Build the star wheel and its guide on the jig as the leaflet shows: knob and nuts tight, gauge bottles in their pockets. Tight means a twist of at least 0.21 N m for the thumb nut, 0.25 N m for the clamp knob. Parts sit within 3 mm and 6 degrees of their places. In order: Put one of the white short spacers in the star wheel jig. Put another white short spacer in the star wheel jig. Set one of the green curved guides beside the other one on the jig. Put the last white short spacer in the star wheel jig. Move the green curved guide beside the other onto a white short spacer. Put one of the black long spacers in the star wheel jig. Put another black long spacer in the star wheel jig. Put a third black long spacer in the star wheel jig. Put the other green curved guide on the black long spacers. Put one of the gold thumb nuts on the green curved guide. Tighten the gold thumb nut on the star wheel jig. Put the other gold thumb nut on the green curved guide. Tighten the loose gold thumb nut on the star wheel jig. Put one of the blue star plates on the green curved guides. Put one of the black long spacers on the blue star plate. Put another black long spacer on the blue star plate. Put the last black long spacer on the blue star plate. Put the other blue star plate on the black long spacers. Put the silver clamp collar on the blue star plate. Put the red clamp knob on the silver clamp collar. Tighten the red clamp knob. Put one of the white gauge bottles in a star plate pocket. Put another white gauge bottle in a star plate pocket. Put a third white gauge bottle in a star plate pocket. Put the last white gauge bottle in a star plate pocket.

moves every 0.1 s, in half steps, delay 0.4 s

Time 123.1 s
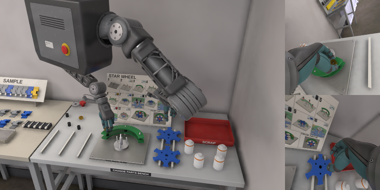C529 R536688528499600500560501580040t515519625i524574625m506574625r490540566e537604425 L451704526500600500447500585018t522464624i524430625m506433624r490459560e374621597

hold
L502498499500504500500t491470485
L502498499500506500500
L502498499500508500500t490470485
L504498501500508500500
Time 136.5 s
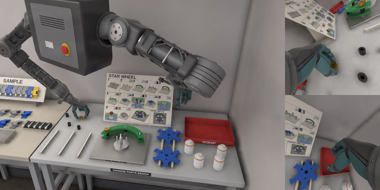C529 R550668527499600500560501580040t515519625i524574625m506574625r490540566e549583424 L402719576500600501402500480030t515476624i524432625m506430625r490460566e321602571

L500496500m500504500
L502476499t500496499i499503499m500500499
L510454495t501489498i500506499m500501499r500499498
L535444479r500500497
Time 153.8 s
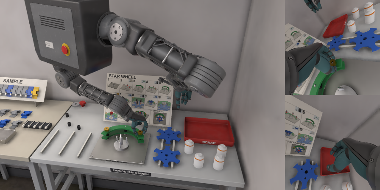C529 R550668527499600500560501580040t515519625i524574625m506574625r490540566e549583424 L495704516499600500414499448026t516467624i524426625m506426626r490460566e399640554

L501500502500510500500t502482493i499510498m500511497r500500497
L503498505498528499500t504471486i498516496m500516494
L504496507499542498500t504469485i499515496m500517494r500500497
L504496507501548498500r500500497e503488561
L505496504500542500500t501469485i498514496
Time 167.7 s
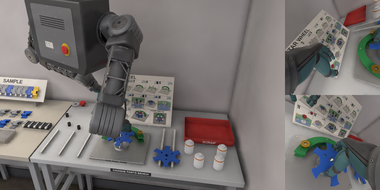C529 R471703507500600499563501578081t516499624i523596625m506595625r490543555e473612409 L447685556500600500416500446040t515481624i524426625m507426625r490459566e349618589

R500510500
R500510500
R502510501
hold
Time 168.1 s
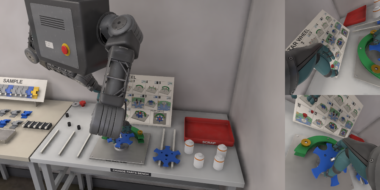C529 R471705507500600499563501578081t515499624i524596625m506595625r490543555e473613410 L447685556500600500416500446040t515481624i524426625m507426625r490459566e349618589

R500500500
hold
hold
R500520500
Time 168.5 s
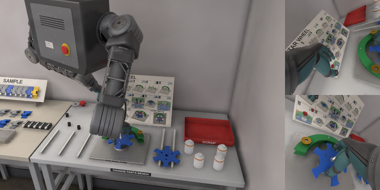C529 R471707507500600499563501578081t515499624i524596625m506595625r490543555e473614411 L447685556500600500416500446040t515481624i524426625m507426625r490459566e349618589

R500538500t500518501i501491501m499492500
R499538502t500506500i500497500m500497500
R500524500t500499500i500501500m500501500
R500512500t500497500i500503500m500503500
Rt500496500i500504500m500505500
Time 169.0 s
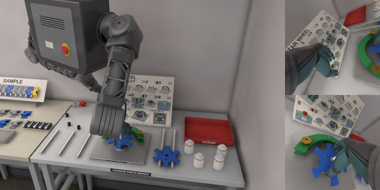C529 R471708507500600499563501578081t515499624i524596625m506595625r490543555e473614411 L447685556500600500416500446040t515481624i524426625m507426625r490459566e349618589

Rt500493500i500504501m500508500r500498505
Ri500503500m500505500r500497506
Rt500498500i500502500r500498506
R501496498r500500505 L496502499t500496500i500504500m500504500
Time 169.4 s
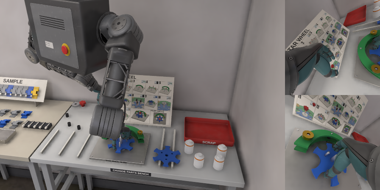C529 R471714507500600499563501578086t515496624i523598625m506597625r490543555e472616414 L447685556500600500416500446040t515481624i524426625m507426625r490459566e349618589

R502478501r500500504 L480508496
R506458502r500500503 L462516493t500498500i500501500m500501500
R521442506e522484482 L442526491t501487498i499506499m499506499r500500499
R544434513e539488482 L426534488t500494499i499503500m500503500r500501500
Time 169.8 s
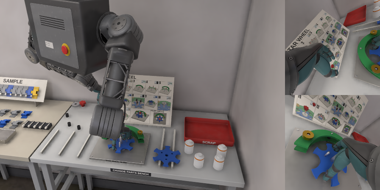C529 R471714507500600499563501578096t515490624i523603625m506604625r490540561e472616414 L447685556500600500416500446040t515481624i524426625m507426625r490459566e349618589

R570434523502500499500e552494488 L410542486t501486496i499508498m500508498r500500498
R589440531e562502496 L403550483500502500500t499506501i501497501m500498501r500500501
R600448534e572506505 L401554483i501496501
R606456536e578508511 L407556485
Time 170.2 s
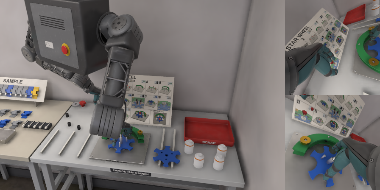C529 R473706508499600499563501578096t515491624i523603625m506604625r490540566e474614411 L439688555500600500416500446030t515475624i524430625m506430625r490459566e344615588

R609462535 L419554486t500504501
R605466533 L437552487500502500500
R595472533 L461544492
R579480528502500501500 L480536498
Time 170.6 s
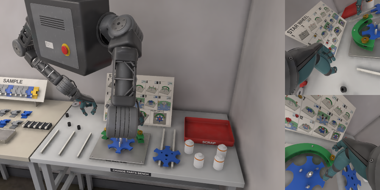C529 R490694513500600500563500578096t515491624i523603625m506604625r490540566e487614409 L420698552500600500415500447026t515472624i524431625m506432625r490460566e334607587

R561486520 L494522500
R544490513 L498508499
R523496507
hold
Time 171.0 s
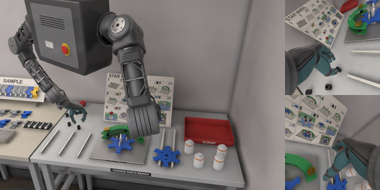C529 R512687520500600500563500578096t515491624i523603625m506604625r490540566e502615413 L406709550500600500415500448031t515477625i524430625m506431625r490460566e331605584

hold
hold
L502518501
L504534501t500493500i500505500m500505500
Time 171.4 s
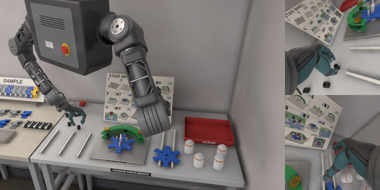C529 R522685524499600501563500578096t515491624i523603625m506604625r490540566e509615415 L405712550500600500415500448031t515477625i524430625m506431625r490460566e331606584

L502534501
L500522500t500494500i500506500m500505500
Lt500495500i500506500m500505500
L500502500499500502500t500495500i500506500m500505500
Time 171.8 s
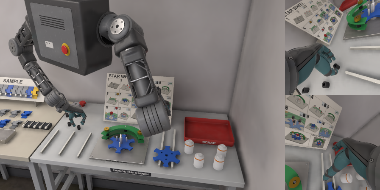C529 R522685524500600501563500578096t515491624i523603625m506604625r490540566e509615415 L405714550500600500415500448031t515476625i524430626m506431625r490460566e331606583

Lt500495500i500506500m500505500
Lt500500499m500501500
Lt501494498i499502499m500502499r500500499
Lt501489497i499503498m500504498r500500497
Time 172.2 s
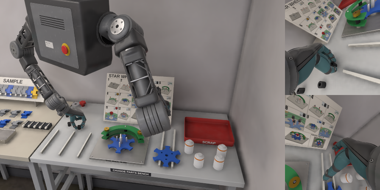C529 R522685523500600501563500578096t515491624i523603625m506604625r490540566e509615415 L405718550500600500415500448015t515468625i524438626m506438626r490460566e333609582

L500496500
L502476501t501491497r500500497e497488511
L505452497i499504499r500500497e491478516
L517430491t500493498e490476514
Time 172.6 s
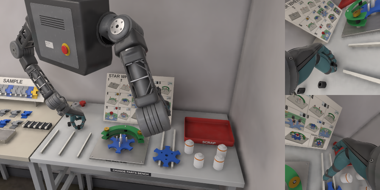C529 R522685523500600501563500578096t515491624i523603625m506604625r490540566e509615415 L405718550499600500415499448013t515468624i524441626m506439626r490459566e333609582

L537418475r500500497e494488507
L566424459501500498500e511518493
L589440445t501492498r500499497e530552478
L605458435e551576463
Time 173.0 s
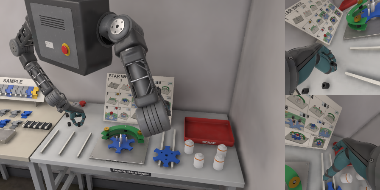C529 R522685524500600501563500578096t515491624i523603625m506604625r490540566e509615415 L406711549499600500415499448012t515466624i524440625m506439626r490459561e332607584

L610472433e566588453
L612484431r500499499e577588444
L610492431498502499500e585582438
L610498431e592570436
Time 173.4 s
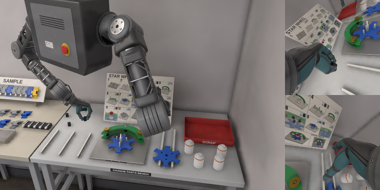C529 R522685523500600500563500578096t515491624i523603625m506604625r490540566e509615415 L421697540500600500415500448012t515467624i524440625m506439626r490459558e334610582

L607504434501500498500e595560434
L597514439501500498500e589546439
L581524451t501491498m500505498r500499499e576532448
L553530470t501490497i499505498m500505497e552518465
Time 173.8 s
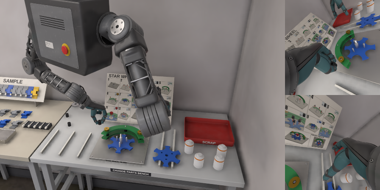C529 R522685524500600500563500578096t515491624i523603625m506604625r490540566e509615415 L444694525500600500415499448012t515467624i524440625m506439626r490458557e350628571

L528532483t501489496m500506497
L510524495
Lt501492498i499503499m499504498
hold
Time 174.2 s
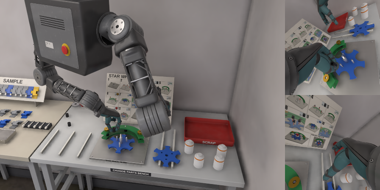C529 R522685523500600500563500578096t515491624i523603625m506604625r490540566e509615415 L463698513500600500415500448012t515466624i524440626m506439626r490457556e369639558

hold
Lm500504499
L498504499501500498500
L496508499503500497500
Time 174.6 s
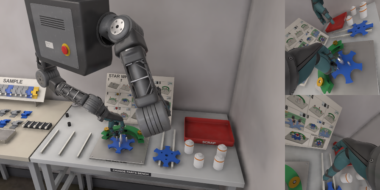C529 R522685524500600501563500578096t515491624i523603625m506604625r490540566e509615415 L466701512500600500415500448012t515467624i524441625m506439625r490457556e373640555

L497512497
L499512498
L502512501
L499510502
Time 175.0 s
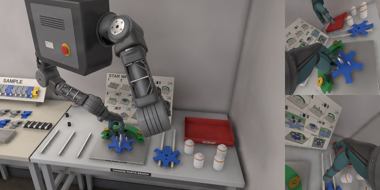C529 R522685524500600501563500578096t515491624i523603625m506604625r490540566e509615415 L465702512501600500415501448012t515466624i523440625m506439625r490457556e372640555

L500504500
hold
Lt500492498i500504499
hold
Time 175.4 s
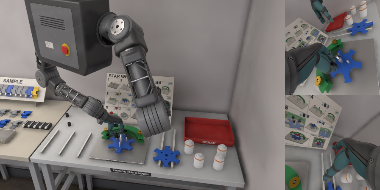C529 R522685524500600501563500578096t515491624i523603625m506604625r490540566e509615415 L465705512502600501415502448012t515466624i523440625m506439625r490457556e372640554

L500508500
L500524500
L500530500t500496499i499502500m500502499
L500524500t501500500i500499500m500501500
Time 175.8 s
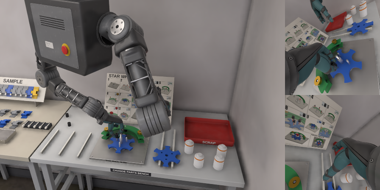C529 R522685524500600501563500578096t515491624i523603625m506604625r490540566e509615415 L465705512502600501415502448012t515466624i524440625m506439625r490457556e372640554

L500514500t500502500i500498500m500498500
Lt500504500i500496500m500496500
Lt500506500i500494500m500494500r500501502
Lm500496500r500502506
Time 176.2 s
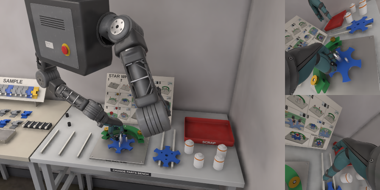C529 R522685523500600501563500578096t515491624i523603625m506604625r490540566e509615415 L465709512502600501415502448012t515467624i524440626m506439625r490457556e373640554

Lr500503507
Lr500502506
L500488500t500503500i500497500m500497500r500501504
L498468501500502500500e497498511
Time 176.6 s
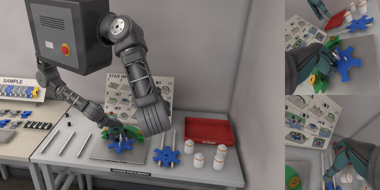C529 R522685524500600501563500578096t515491624i523603625m506604625r490540566e509615415 L465710511502600501415502448024t515473625i524434626m506433626r490458558e373640553

L485450508500508500500r500500502
L465440521500516500500
L439444536499522502500
L416458550499526502500e424454588
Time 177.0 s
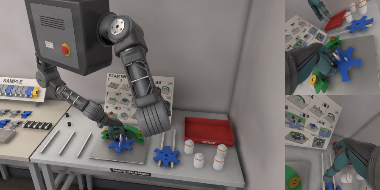C529 R522685523500600501563500578096t515491624i523603625m506604625r490540566e509615415 L465707511502600501414502448030t515475625i524431626m506431626r490460565e373640554

L401474560500530500500e414436598
L396484563500530500500e411422594
L394492562499530502500e414410585
L396496563499530502500e419398574
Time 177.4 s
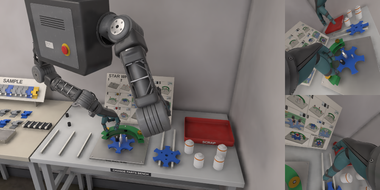C529 R522685523500600501563500578096t515491624i523603625m506604625r490540566e509615415 L456697517501600500409502459031t515476625i524430626m506430626r490460566e365637563

L395500565501530502500e425390561
L394504562499530502500e431386548
L394510562499530502500e440388534
L396514563500530500500e450396521
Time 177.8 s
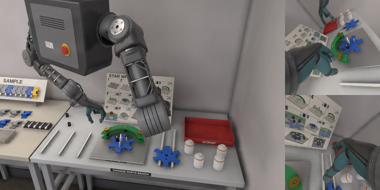C529 R522685523500600501563500578096t515491624i523603625m506604625r490540566e509615415 L434693530501600500402501481031t515476625i524430626m506430626r490460566e347621583

L400524562500530500500e461410513
L403534559500528500500e472432504
L416546550499526502500
L435556537499524502500
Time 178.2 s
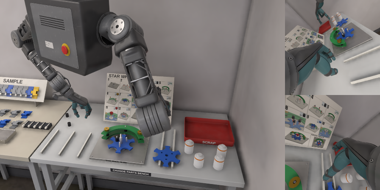C529 R522685524500600501563500578096t515491624i523603625m506604625r490540566e509615415 L409695546501600500400500506031t515476625i524430626m506430626r490460566e330592594

L460558523499520502500
L478550510499514502500
L490536505500508500500
hold
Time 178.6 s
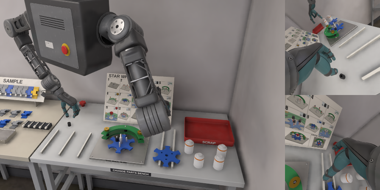C529 R522685524500600501563500578096t515491624i523603625m506604625r490540566e509615415 L393702556500600500403500523031t515476625i524430626m506430626r490460566e326583595

L499504502
hold
hold
L501518498
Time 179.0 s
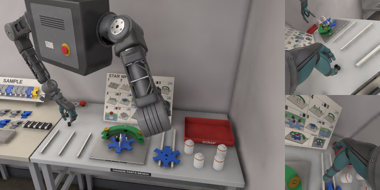C529 R522685523500600501563500578096t515491624i523603625m506604625r490540566e509615415 L388712558500600500405500532031t515476625i524430626m506430626r490460566e326587593

L501534498t500494500i500506500m500505500
L501534496
L500522500t500494500i499506500m500506500
L499510502t500495500i499506500m500506500
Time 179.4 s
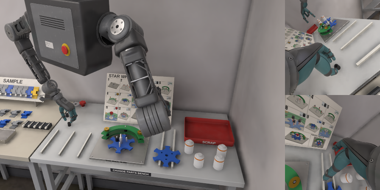C529 R522685524500600501563500578096t515491624i523603625m506604625r490540566e509615415 L388713558500600500405500532031t515476625i524430626m506430626r490460566e327588593

Lt500495500i500506500m500506500
Lt500495500i500506500m500506500
Lt500499500i500507500m500503500
Lt500495499i499503499m500502499
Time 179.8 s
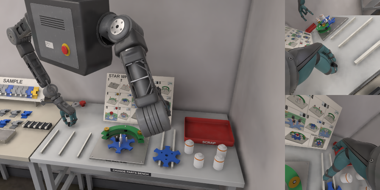C529 R522685524500600501563500578096t515491624i523603625m506604625r490540566e509615415 L388718558500600500405500532019t515470625i524437626m506436626r490460566e328592592

Lt501490497i499503498m500503498r500499498
L500498500t502485495i499504497m500505497r500500497
L500478500t502487496r500500497
L502454499t501488496i499507498m500507497r500500497
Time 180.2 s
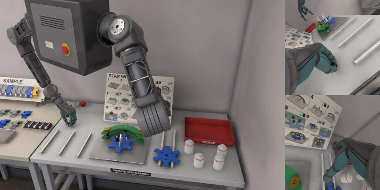C529 R522685524500600501563500578096t515491624i523603625m506604625r490540566e509615415 L389718558500600500405500532012t515469625i524443627m506441626r490460566e328593592

L510436495500502500500i498508498r500500497e494454519
L522426488r500500497
L538432484500504500500
L548444473r500499497
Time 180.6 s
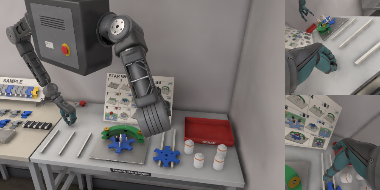C529 R522685523500600501563500578096t515491624i523603625m506604625r490540566e509615415 L389715558500600500405500532010t516466624i524441625m506440626r490460563e328591592

L557450471500504500500
L570454462500504500500
L587460453500506500500r500499498
L604468446498506499500
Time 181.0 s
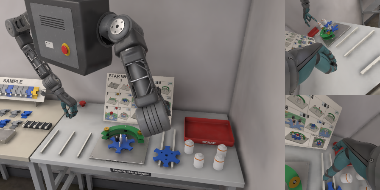C529 R522685523500600501563500578096t515491624i523603625m506604625r490540566e509615415 L394701555500600500406500534010t515466624i524442626m506441625r490460560e327582596

L609474443498506499500
L609482443500506500500
L611488443e607586518
L613492444500504500500e619582508
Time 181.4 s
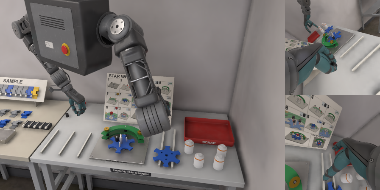C529 R522685524500600500563500578096t515491624i523603625m506604625r490540566e509615415 L411692546500600500407500537010t515466624i524442626m506441625r490458557e333586601

L613496444500506500500e622574497
L611500442500506500500e624566485
L611506442501506498500e624558477
L609512443e619548467
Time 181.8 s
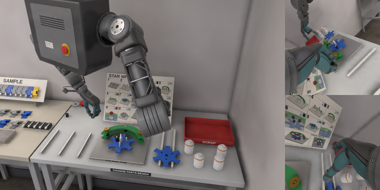C529 R522685524500600500563500578096t515491624i523603625m506604625r490540566e509615415 L437688532500600500409500540010t515466624i524442626m506441625r490458556e359607606

L608518445498504499500
L597528450498506499500
L579540459
L552544474
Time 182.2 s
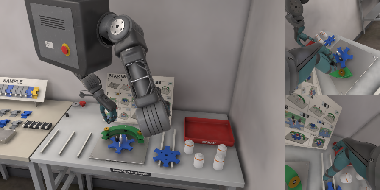C529 R522685524500600500563500578096t515491624i523603625m506604625r490540566e509615415 L461689520500600500410500544010t515466624i524442626m506441625r490458556e385620601

L527542487500502500500
L509530497
L500516500
hold
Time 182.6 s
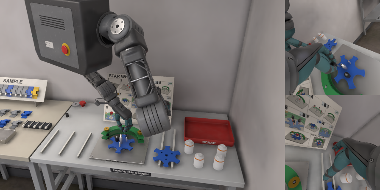C529 R522685523500600500563500578096t515491624i523603625m506604625r490540566e509615415 L477696511500600499411500546010t515466624i524442626m506441625r490458556e399625593

hold
hold
L500502500499500498500
L500508500497500495500
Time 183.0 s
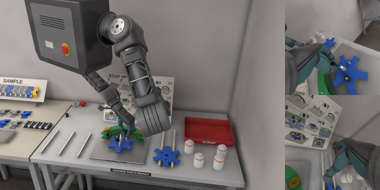C529 R522685523500600501563500578096t515491624i523603625m506604625r490540566e509615415 L479701510499600499412500547010t515466624i524442626m506441625r490458556e403627589

L498512501
L498512499
L500510500
L501508498
L500506500
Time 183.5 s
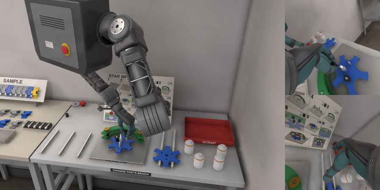C529 R522685524500600501563500578096t515491624i523603625m506604625r490540566e509615415 L479702510502600498412502547010t515466624i524442626m506441625r490458556e401627589

hold
hold
L500516500e504500499
L500530500t501491497i499505498m500505498r500499500
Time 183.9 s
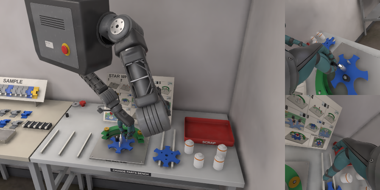C529 R522685523500600501563500578096t515491624i523603625m506604625r490540566e509615415 L479704510502600498412502547010t515466624i524442626m506441625r490458556e401628588

L500528500t500497499i500502499m500502499
L500518500t500501500i500499500m500499500r500501500
Lt500503500i500496500m500497500r500501500
Lt500505500i500495500m500495500
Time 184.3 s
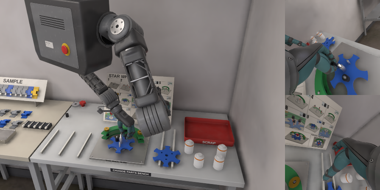C529 R522685524500600501563500578096t515491624i523603625m506604625r490540566e509615415 L479707510502600498412502547010t515466624i524442626m506441625r490458556e401628588

L501500498t500507500i500491500m500492500r500501504
Lt500504500i500494500m500495500r500501505
Lt500501500r500501505
L500496500t500502500i500497500m500497500r500501506
